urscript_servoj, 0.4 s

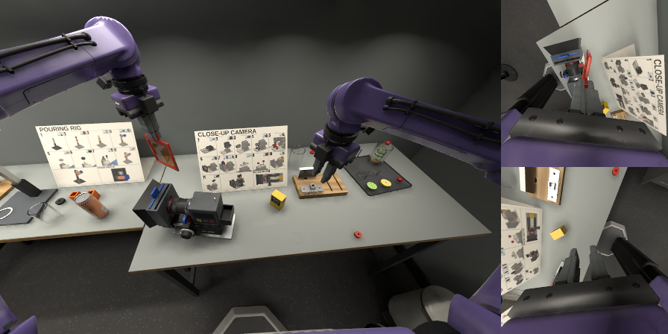R joints 131 55 69 111 -25 -117 -28, 441 -217 1186, 0 -1 -100, -87 -50 0, 22. L joints 140 32 48 71 -8 -120 -55, 553 261 1259, -3 2 -100, 85 -52 -4, 4. Torso joints 818. Base. Camera 131 -2 1537, 70 -3 -71, -4 -100 0
servoj([2.2933, 0.9515, 1.2097, 1.9335, -0.4309, -2.0416, -0.4842]) # right
rq_move(194) # right
servoj([2.4415, 0.5577, 0.8453, 1.2461, -0.1417, -2.0946, -0.9558]) # left
rq_move(243) # left
set_torso([0.818])
set_base([0.000, 0.000, 0.0000])

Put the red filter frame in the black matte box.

servoj([2.2934, 0.9581, 1.2089, 1.9359, -0.4323, -2.0426, -0.4868]) # right
servoj([2.4390, 0.5500, 0.8457, 1.2394, -0.1379, -2.0970, -0.9541]) # left
rq_move(255) # left
set_base([-0.015, -0.001, 0.1448])
